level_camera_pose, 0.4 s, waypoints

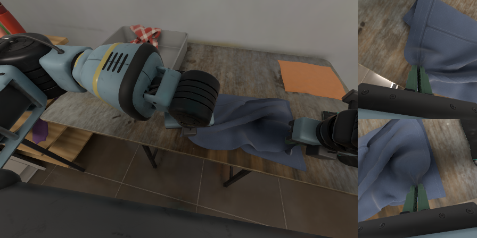R 316 346 172, 13 93 35, 94 0 -35, 5. L 20 356 232, -2 93 37, 100 0 6, 4. Base. Head 9 54. Camera 1176, 0 81 58, 100 0 0
R579587293513593535594500465005 L505589308498593537600500506004 B500500500 E500500

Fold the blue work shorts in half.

R579585294513593535594500465003 L505588309498593537600500506003 E501500
